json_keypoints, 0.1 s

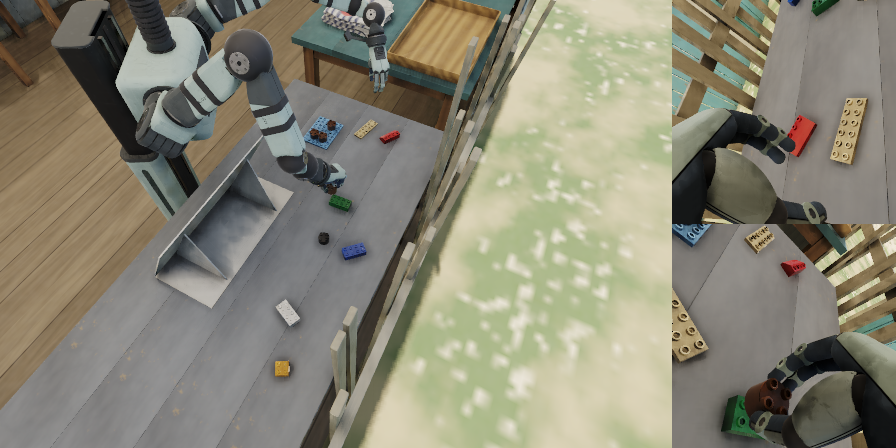R 459 -203 75, -1 0 -100, 80 60 -1, 24, tips 13 21 104, 20 58 105, 5 58 105, -8 36 47. L 622 181 127, 0 0 -100, -23 97 0, 46, tips 12 -10 104, 20 -69 105, 5 -69 105, -8 -34 55. Base. Camera 433 -856 945, 3 52 -86, 100 -5 1
{"right": {"points": [460.1, -202.9, 194.7, 441.7, -216.8, 74.9, 477.1, -190.1, 74.6], "thumb": [13.3, 21.3, 104.0], "index": [20.0, 58.1, 104.8], "middle": [5.0, 58.3, 104.8], "ring": [-8.4, 35.6, 46.6]}, "left": {"points": [621.8, 181.7, 246.8, 613.9, 213.4, 126.7, 629.3, 149.0, 126.9], "thumb": [12.3, -10.0, 104.2], "index": [20.3, -69.0, 105.1], "middle": [5.2, -68.6, 104.6], "ring": [-8.1, -34.2, 55.4]}, "base": [0.0, 0.0, 0.000]}

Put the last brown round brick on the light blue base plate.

{"right": {"points": [471.4, -140.1, 196.1, 460.2, -150.1, 76.2, 483.1, -131.2, 76.1], "thumb": [14.8, 44.5, 95.7], "index": [18.2, 45.6, 101.1], "middle": [4.8, 45.8, 100.0], "ring": [-8.4, 35.7, 46.5]}, "left": {"points": [620.9, 181.1, 247.0, 613.6, 212.9, 126.9, 628.8, 148.5, 127.1], "thumb": [12.3, -10.4, 104.2], "index": [20.2, -68.9, 105.1], "ring": [-8.1, -34.2, 55.5]}, "base": [-0.1, 0.1, 0.000]}
